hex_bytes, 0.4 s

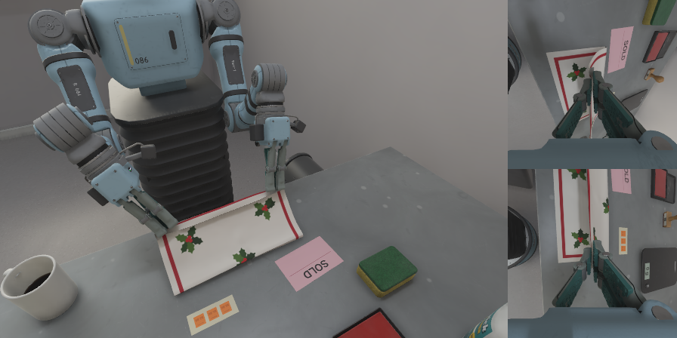R -188 395 324, 50 85 -14, 38 -36 -85, 2. L 35 397 436, 3 86 -51, 41 -47 -78, 2. Camera 504, -2 63 78, 100 3 0

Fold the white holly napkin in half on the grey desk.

7255169C58248657C2F618614E2988875827818F67
